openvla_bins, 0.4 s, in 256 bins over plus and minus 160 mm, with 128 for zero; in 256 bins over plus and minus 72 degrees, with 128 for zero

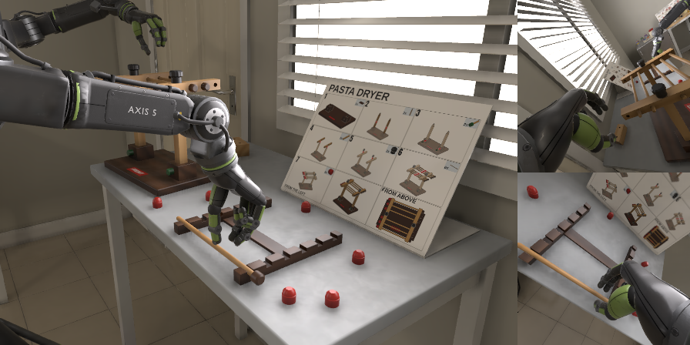R -55 110 739, -21 96 16, 77 6 63, 23, tips 15 28 124, 23 65 125, 6 65 125, -10 40 66, -22 39 60. L -328 -393 1330, 35 93 8, -76 23 61, 46, tips 15 -16 124, 23 -77 125, 6 -77 125, -10 -40 66, -21 -39 59. Base. Camera 401, 0 -95 -33

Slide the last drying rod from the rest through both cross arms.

129 128 129 128 128 128 60 128 128 128 128 128 128 128 128 128 128 128 128 128 128 128 128 128 128 128 128 128 123 128 128 128 128 128 128 128 128 128 128 128 128 128 128 128 128 128 128
